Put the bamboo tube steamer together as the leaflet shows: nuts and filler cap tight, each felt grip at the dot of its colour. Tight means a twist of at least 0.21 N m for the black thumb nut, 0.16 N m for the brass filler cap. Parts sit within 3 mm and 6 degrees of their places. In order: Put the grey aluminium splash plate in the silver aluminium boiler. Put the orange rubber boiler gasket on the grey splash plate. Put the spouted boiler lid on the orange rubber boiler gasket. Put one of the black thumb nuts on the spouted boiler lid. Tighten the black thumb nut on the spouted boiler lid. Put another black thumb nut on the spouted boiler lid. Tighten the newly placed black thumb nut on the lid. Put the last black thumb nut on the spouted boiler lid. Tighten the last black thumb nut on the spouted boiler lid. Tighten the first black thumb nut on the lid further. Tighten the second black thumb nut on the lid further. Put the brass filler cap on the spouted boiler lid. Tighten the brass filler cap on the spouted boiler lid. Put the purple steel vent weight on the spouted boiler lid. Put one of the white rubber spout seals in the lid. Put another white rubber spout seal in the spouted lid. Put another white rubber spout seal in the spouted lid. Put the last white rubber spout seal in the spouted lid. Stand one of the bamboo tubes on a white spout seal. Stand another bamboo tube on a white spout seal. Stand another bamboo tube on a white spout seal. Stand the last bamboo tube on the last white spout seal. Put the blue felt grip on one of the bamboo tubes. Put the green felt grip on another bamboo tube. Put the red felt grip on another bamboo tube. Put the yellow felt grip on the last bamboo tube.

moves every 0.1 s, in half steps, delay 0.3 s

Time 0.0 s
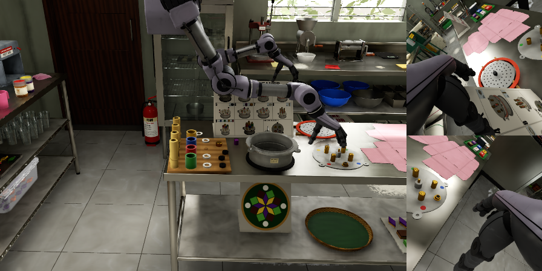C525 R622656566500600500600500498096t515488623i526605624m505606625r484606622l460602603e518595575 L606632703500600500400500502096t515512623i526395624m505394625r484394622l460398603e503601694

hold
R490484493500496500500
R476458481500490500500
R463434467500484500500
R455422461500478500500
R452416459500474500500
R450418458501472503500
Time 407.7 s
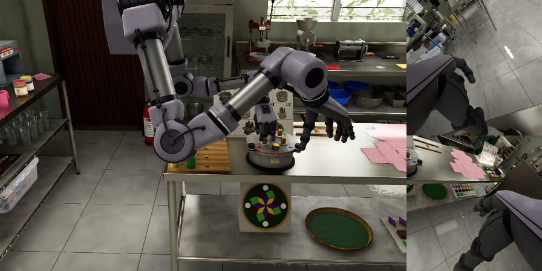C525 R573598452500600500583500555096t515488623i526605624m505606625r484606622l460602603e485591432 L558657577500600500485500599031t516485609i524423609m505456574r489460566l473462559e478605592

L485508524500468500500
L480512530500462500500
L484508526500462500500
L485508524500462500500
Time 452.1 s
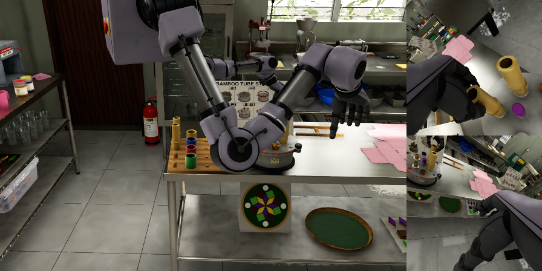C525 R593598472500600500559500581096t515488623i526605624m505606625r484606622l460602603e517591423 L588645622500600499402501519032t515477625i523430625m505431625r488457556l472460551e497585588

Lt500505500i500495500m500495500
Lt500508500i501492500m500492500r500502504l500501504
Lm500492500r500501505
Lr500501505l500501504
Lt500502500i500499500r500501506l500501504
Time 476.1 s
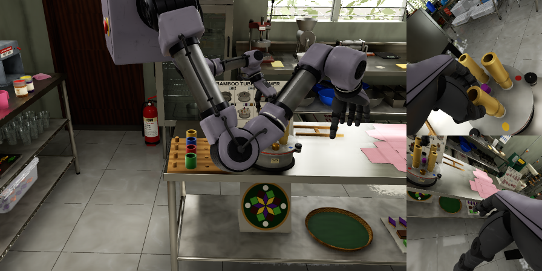C525 R593598472500600500559500581096t515488623i526605624m505606625r484606622l460602603e517591423 L568645621499600499425500566033t514478625i523430626m505431625r488459559l473461554e485589597

Lt500506500i501493500m500493500r500500502l500500501
Lt501507500i501492500m500491500r500501504l500501503
Lr500501505l500501504
Lr500501504l500501504
Lr500500503l500500503
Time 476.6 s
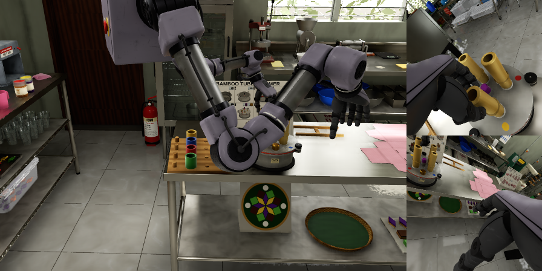C525 R593598472500600500559500581096t515488623i526605624m505606625r484606622l460602603e517591423 L568645621499600499425500566041t514482625i523425626m505426625r488459560l473461554e485589597

hold
L500498500
L500494500
L500478500
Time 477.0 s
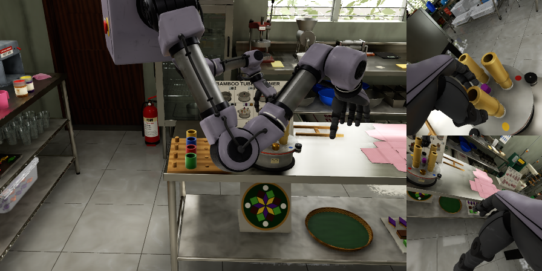C525 R593598472500600500559500581096t515488623i526605624m505606625r484606622l460602603e517591423 L568645621499600499425500566050t515486625i523421626m505421625r489460565l473462559e485589597

L498460499
L490442502
L475442505
L441470509
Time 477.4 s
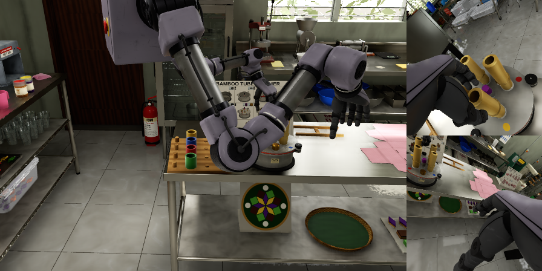C525 R593598472500600500559500581096t515488623i526605624m505606625r484606622l460602603e517591423 L568641621499600499425500566050t515486625i523421626m505421625r489460566l473462559e485589597

L409506511
L392538511
L394552512
L402558514
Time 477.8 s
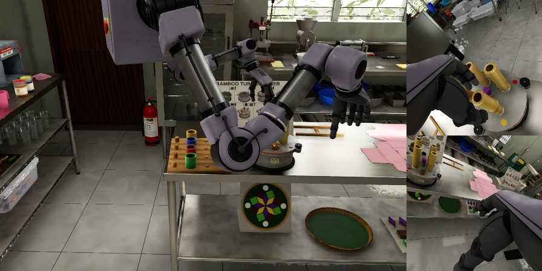C525 R593598472500600500559500581096t515488623i526605624m505606625r484606622l460602603e517591423 L559633623500600499425500566050t515486625i523421626m505421625r489460566l473462559e477591600

L406558516
L401560516
L401558516500500500500
L398562514
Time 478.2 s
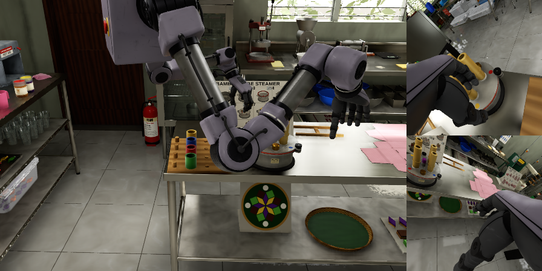C525 R593598472500600500559500581096t515488623i526605624m505606625r484606622l460602603e517591423 L538643625500600499425500566050t515486625i523421626m505421625r489460566l473462559e454594605

L399562512
L403560512
L401560516
L402560519
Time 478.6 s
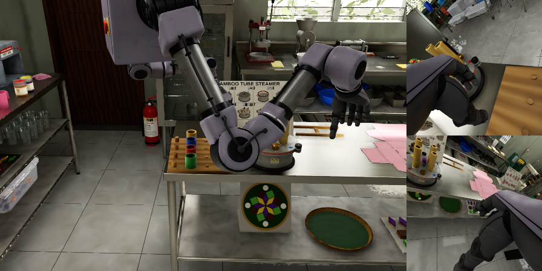C525 R593598472500600500559500581096t515488623i526605624m505606625r484606622l460602603e517591423 L514657628499600499425500566050t515486625i523421626m505421625r489460566l473462559e430590610

L402562519
L415554516502498501500
L433542512
L461524505500500500500
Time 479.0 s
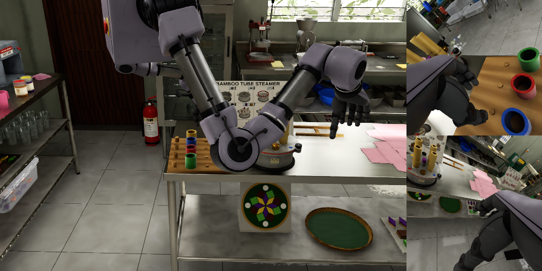C525 R593598472500600500559500581096t515488623i526605624m505606625r484606622l460602603e517591423 L496669631499600499425500566050t515486625i523421626m505421625r489460566l473462559e420585612

L487510502
hold
L500500500
L498502499t500501500i500498500m500499500
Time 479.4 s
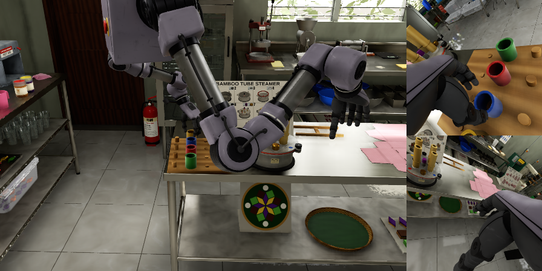C525 R593598472500600500559500581096t515488623i526605624m505606625r484606622l460602603e517591423 L485676633500600500425500566050t515486625i523421626m505421625r489460566l473462559e414583613

L501518498t500505500i501495500m500495500
L503534499t500506500i501494500m500494500
L505540498
L504540500
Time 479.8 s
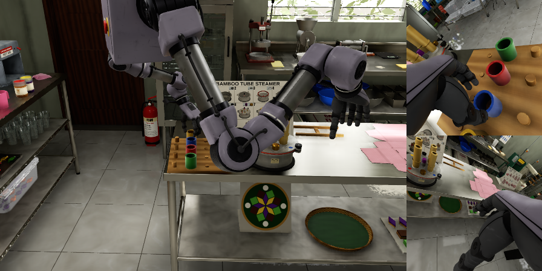C525 R593598472500600500559500581096t515488623i526605624m505606625r484606622l460602603e517591423 L484677633499600500425500566051t515486625i523420626m505420625r489460566l473462559e415583612

L502532501
L500526500
hold
L500504500
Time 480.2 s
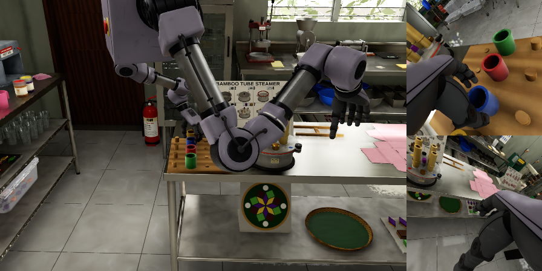C525 R593598472500600500559500581096t515488623i526605624m505606625r484606622l460602603e517591423 L485685633500600499425500566062t515492625i524415626m505415625r489460566l473462559e421588609

hold
hold
L500498500t500498500i500501500m500502500
L498496499t500494500i500504500m500505500
Lt500491500i499508500m500508500
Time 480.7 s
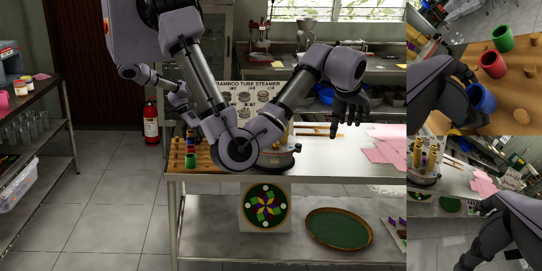C525 R593598472500600500559500581096t515488623i526605624m505606625r484606622l460602603e517591423 L485687633499600500425500566062t515492625i524415626m505415625r489460566l473462559e423590608

Lt500495500i499510500m500505500
L502500501501500498500t500496500i500505500m500505500
Lt500497500i500504500m500505500
Lt500495499i500503499m500502499
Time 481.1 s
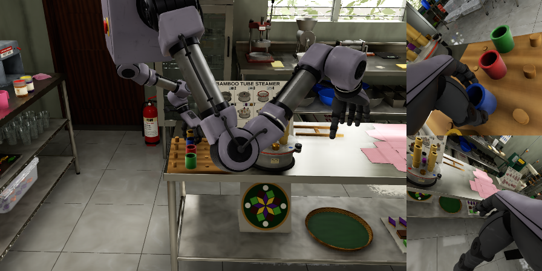C525 R593598472500600500559500581096t515488623i526605624m505606625r484606622l460602603e517591423 L485687633499600500425500566048t515485625i523422626m505421625r489460566l473462559e423589608

L500498500t501484497i499509498m500506498r500500498l500500498
L498484499t502473493i499514497m500511496r500500497
L498468499t502475494m500511497l500500497
L499452502t502477495m500512498r500500497
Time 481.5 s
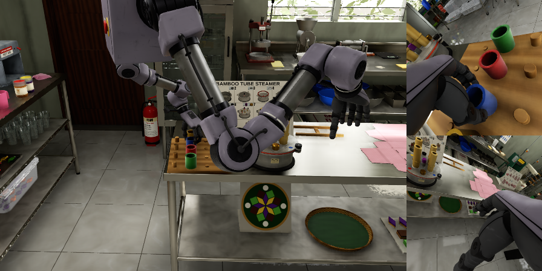C525 R593598472500600500559500581096t515488623i526605624m505606625r484606622l460602603e517591423 L485687633500600500425500566044t515483624i523425625m505424625r489460565l473462559e422589608

L502442501500498500500t502480496i499513498m500511498r500500497l500500498
L507426499500496500500t502482497i499512498m500509498l500500498
L515414497500494500500t502485497i499510498m500507498r500500497l500500498
L526404493498494499500t501487498i499508499m500506499l500499498
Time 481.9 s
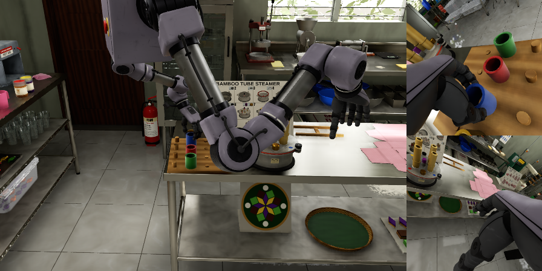C525 R593598472500600500559500581096t515488623i526605624m505606625r484606622l460602603e517591423 L485677633500600501424500565042t515482624i523425625m505424625r489460561l473462556e415584612

L535402489498494499500t501488498i499507499m500505499r500499497l500499498
L550408481498494499500t501489498l500499498
L565420475500492500500t501490499i500506499r500499498l500499498
L583436471500490500500m500505499r500499499
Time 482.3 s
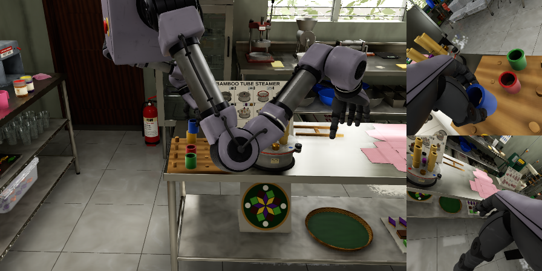C525 R593598472500600500559500581096t515488623i526605624m505606625r484606622l460602603e517591423 L490658632500600501422500562043t515483624i523425625m505424625r488459558l473461553e408570622

L592452472498492499500t501488499i499507499r500499499l500499499
L597460470498492499500t501487498r500499499
L600462469500492500500
L603462468500490500500t501488498
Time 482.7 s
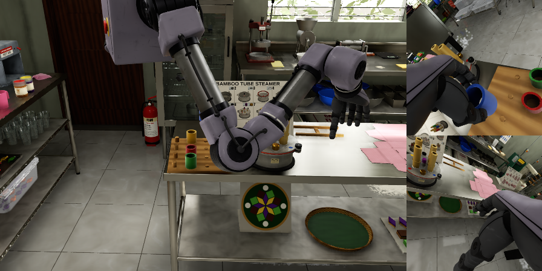C525 R593599472500600500559500580096t515488623i526605624m505606625r484606622l460602603e517591423 L503645627500600501418499558043t515483624i523425625m505424625r488458556l472461552e410570623

L601462467500490500500
L598462468500492500500
L598462468502492501500
L601458467503492499500
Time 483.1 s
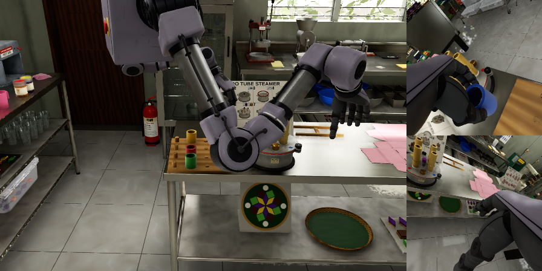C525 R593598472500600500559500580096t515488623i526605624m505606625r484606622l460602603e517591423 L525637621500600500415500552043t515483624i523425625m505424625r488457556l472460551e426588612

L598458468501492498500
L595458469500492500500
L598460468500490500500
L602462465502492501500
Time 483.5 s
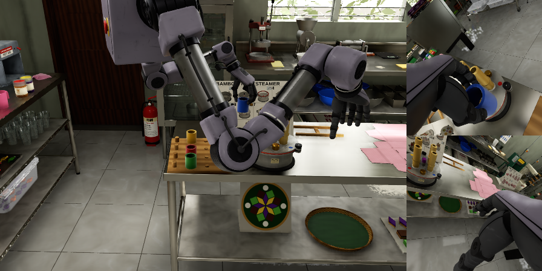C525 R593598472500600500559500580096t515488623i526605624m505606625r484606622l460602603e517591423 L548628613500600500412500547043t515483624i523425625m505424625r488457556l472460551e457599595

L604466466503492499500
L605474467501492498500t501489498i500506499
L597488470501494498500
L578510476500494500500
